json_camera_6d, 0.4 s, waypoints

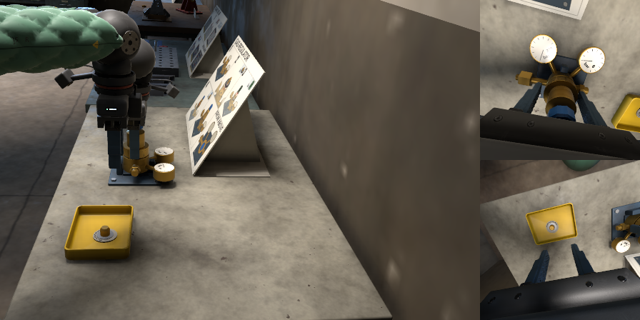R -222 -9 862, -8 90 42, -15 -43 89, 44. L -243 -31 1120, -8 90 42, 13 43 -89, 69. Camera 534, 8 -90 -42
{"right": {"position": [-0.222, -0.009, 0.862], "rotation": [-0.986, -0.012, -0.167, -0.146, -0.427, 0.892], "gripper": 0.044}, "left": {"position": [-0.243, -0.031, 1.120], "rotation": [0.989, 0.015, 0.150, 0.129, 0.429, -0.894], "gripper": 0.069}}

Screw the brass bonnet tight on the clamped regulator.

{"right": {"position": [-0.222, -0.009, 0.862], "rotation": [-0.986, -0.012, -0.167, -0.146, -0.427, 0.892], "gripper": 0.044}, "left": {"position": [-0.242, -0.030, 1.119], "rotation": [0.494, -0.333, 0.803, 0.866, 0.273, -0.419], "gripper": 0.069}}
